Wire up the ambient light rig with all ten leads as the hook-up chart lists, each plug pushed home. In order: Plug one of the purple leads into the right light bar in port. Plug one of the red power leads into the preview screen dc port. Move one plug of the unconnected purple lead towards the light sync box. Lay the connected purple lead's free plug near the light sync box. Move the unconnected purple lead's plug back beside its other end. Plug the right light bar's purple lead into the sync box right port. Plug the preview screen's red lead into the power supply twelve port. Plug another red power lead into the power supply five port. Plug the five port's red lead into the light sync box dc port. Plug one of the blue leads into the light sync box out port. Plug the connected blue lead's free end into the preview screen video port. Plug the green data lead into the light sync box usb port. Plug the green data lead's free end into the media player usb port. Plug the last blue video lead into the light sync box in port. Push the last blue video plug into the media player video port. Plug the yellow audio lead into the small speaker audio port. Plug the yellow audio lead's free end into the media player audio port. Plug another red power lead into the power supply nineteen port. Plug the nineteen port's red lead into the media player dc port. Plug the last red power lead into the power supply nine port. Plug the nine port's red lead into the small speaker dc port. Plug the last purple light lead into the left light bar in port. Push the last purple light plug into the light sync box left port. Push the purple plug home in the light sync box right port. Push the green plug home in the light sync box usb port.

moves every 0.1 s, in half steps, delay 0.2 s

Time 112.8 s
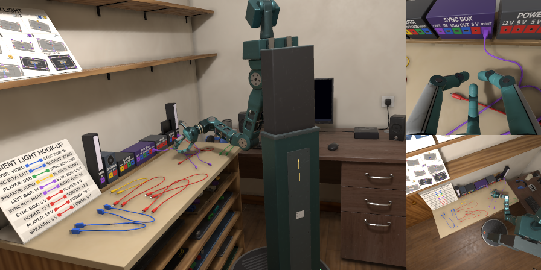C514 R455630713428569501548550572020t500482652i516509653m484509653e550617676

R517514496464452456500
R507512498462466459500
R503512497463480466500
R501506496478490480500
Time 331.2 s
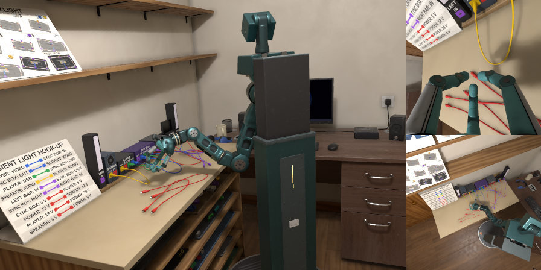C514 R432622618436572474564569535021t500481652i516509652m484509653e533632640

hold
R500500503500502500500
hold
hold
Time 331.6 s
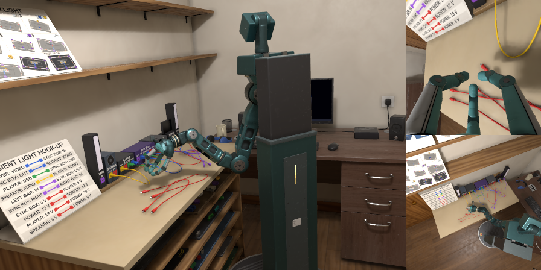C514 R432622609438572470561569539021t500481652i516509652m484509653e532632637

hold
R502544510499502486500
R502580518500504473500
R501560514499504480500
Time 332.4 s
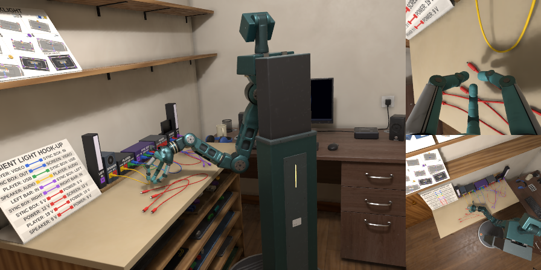C514 R433634612446580472571561537021t500481652i516509652m484509653e533632638

hold
hold
R499500499
hold
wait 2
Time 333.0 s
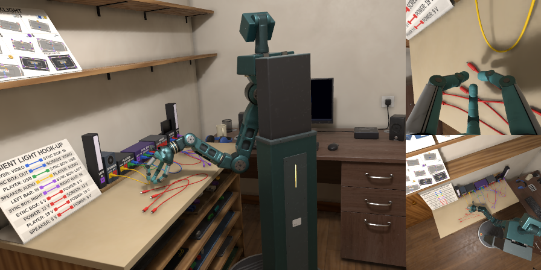C514 R433634612446580472570561537021t500481652i516509652m484509653e533632638

R484518494501500499500
R468536487
R470542486
R481540491
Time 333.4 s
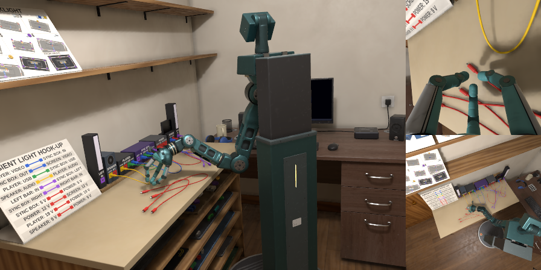C514 R430637611447580472571560537021t500481652i516509652m484509653e532632638

R493528496
R499514501
hold
hold
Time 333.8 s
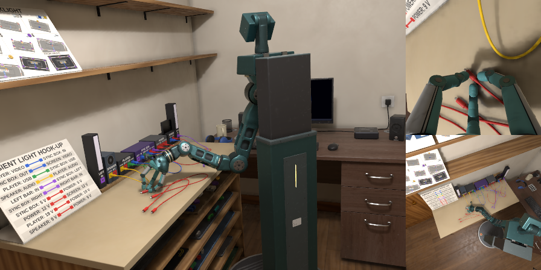C514 R427643609447580472571560537020t500481652i516509652m485509652e531631637

R500508500
Ri501501501
Ri492495500m508495500
Ri485491491m515491491
Ri487492492m513492492
Ri494497495m507497495
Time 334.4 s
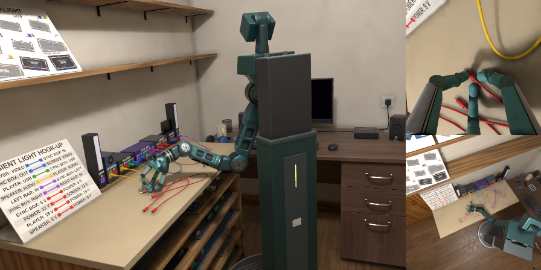C514 R427643609446580472570560537017t500481652i514508652m486508652e532631637

Ri495498497m506498497
Ri495498497m506498497
Ri495498497m506498497
hold
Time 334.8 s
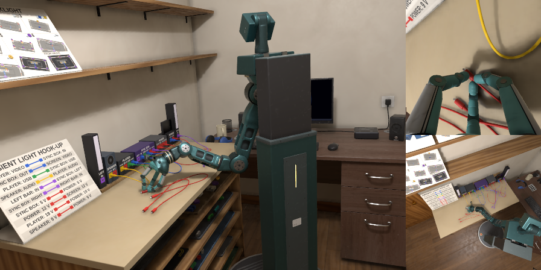C514 R427644609447580472571560537009t500481652i509505649m492505649e532631637

hold
hold
R500490500
R499476501
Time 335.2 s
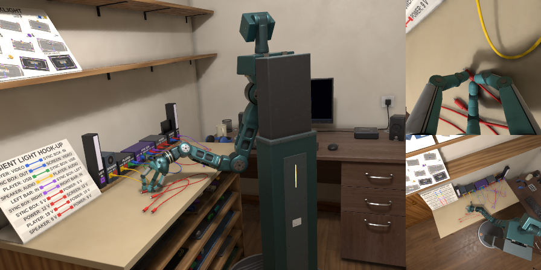C514 R427644609447580472571560537009t500482652i509505649m491505649e532631637

R499454501
R501442501
R501458499
hold
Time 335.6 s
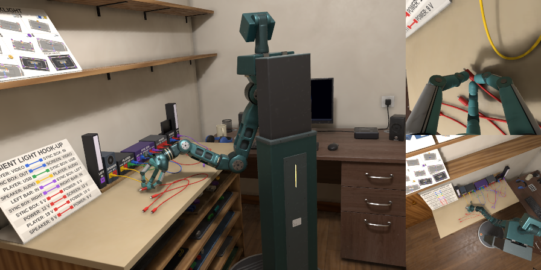C514 R427639609447580472571560537010t500481652i509505649m492505649e530631637

R500500500
hold
Rt500508500i489493494m511494494
Ri485491489m515491489
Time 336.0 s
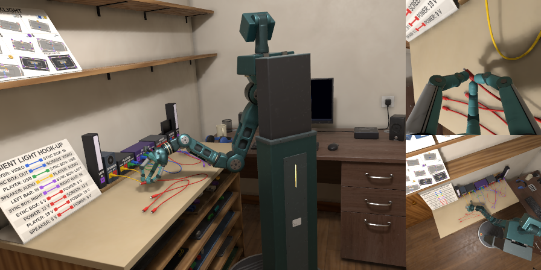C514 R427634609447580472571560537010t500481652i509505649m491505649e528630637

hold
Rt500503500i486492490m514492490
Rt500504500
Rt500505500i487493491m513493491
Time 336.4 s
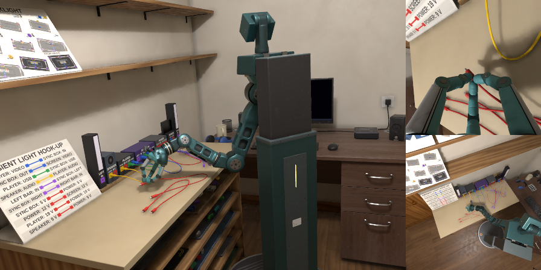C514 R427634609447580472571560537003t500488653i508505649m493504649e528630637

Rt500506499
hold
Rt500499498
Rt500497497
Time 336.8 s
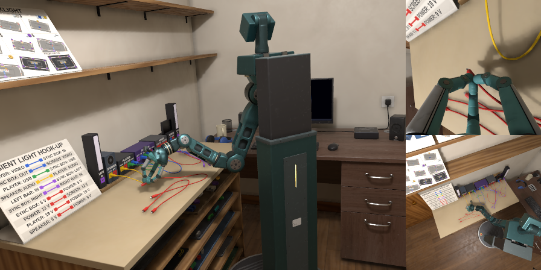C514 R427634609447580472571560537001t500491654i508505649m493504649e528630637

Rt500496496
Rt500498498
Rt500500501
R500492506500502503500t500502502
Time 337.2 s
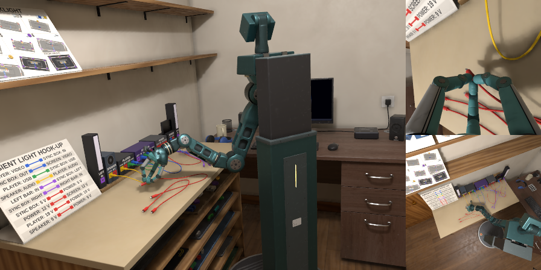C514 R427634609447580472571560537003t500488650i508505648m493504649e528630637

R496458534499506513500
R490424567498510526500
R494412587501514531500
R502416592501516531500
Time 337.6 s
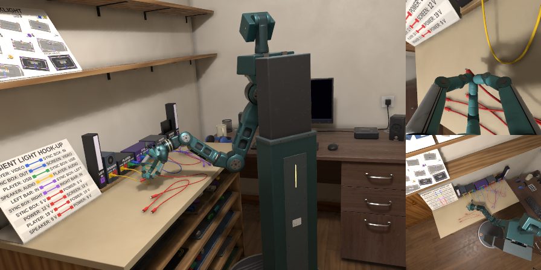C514 R426627614441576474568565535002t500489652i508505648m493504649e528630638

R513426599501518528500
R523440605504520525500
R534456610507522522500
R541466614506522520500
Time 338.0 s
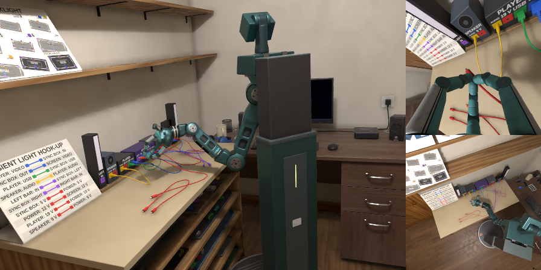C514 R427610635423561483556578528002t500489652i508504648m493504649e530631643

R546474616506524517500
R546478618506526514500
R546484618505526513500
R547486620506526511500
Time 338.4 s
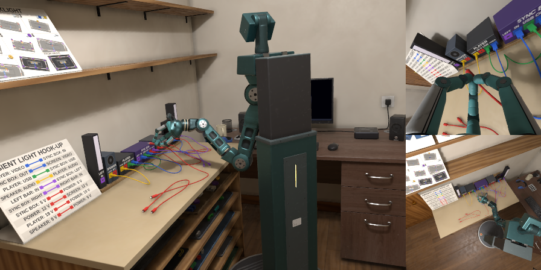C514 R436602661413550500548585523002t500489652i508504648m493504649e538633647

R549486618506528511500
R550488617506528508500
R550492617506528508500
R547494614505526507500
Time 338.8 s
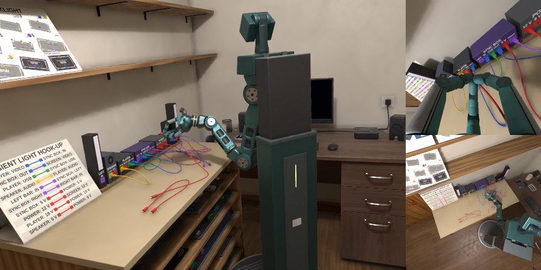C514 R446599687411542519545588517002t500489652i508504648m493504649e545634650

R540500616503526506500
R535504619502526504500
R530512620499524501500
R525518621496522499500
